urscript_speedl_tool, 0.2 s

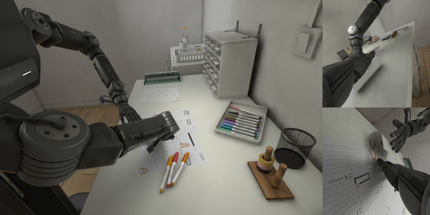R -40 469 497, 25 95 18, -56 -1 83, 25, tips 47 87 63, 22 122 80, 3 129 85, -15 122 82, -33 103 73. L -204 436 576, -4 92 -38, -67 26 70, 25, tips 47 -87 62, 22 -120 81, 4 -129 86, -14 -121 82, -34 -104 70. Camera 1198, -5 51 86, 99 10 0

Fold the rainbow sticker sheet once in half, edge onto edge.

speedl(in_tool([0.000, 0.000, 0.000, 0.00, 0.00, 0.00]), a=5) # right
rq_move(178) # right
set_thumb([0.000, 0.000, 0.000]) # right
set_index([0.000, 0.000, 0.000]) # right
set_middle([0.000, 0.000, 0.000]) # right
set_ring([0.000, 0.000, 0.000]) # right
set_little([0.001, 0.000, 0.005]) # right
speedl(in_tool([-0.001, -0.003, 0.003, 0.00, 0.01, -0.01]), a=5) # left
rq_move(175) # left
set_thumb([0.000, 0.000, 0.000]) # left
set_index([0.000, 0.000, 0.000]) # left
set_middle([0.000, 0.000, 0.000]) # left
set_ring([0.000, 0.000, 0.000]) # left
set_little([0.000, 0.000, 0.000]) # left
